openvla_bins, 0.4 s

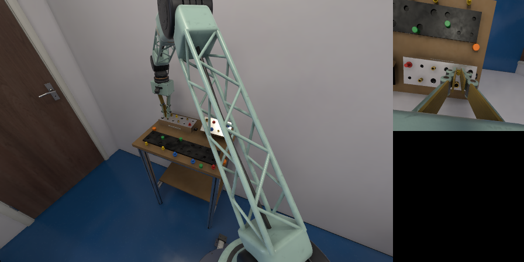R -212 -121 1016, -1 78 63, -91 -26 31, 12. Base. Head -21 39. Camera 1523, 0 -78 -63

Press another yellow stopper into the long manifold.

129 131 131 130 129 127 15 128 128 128 128 128
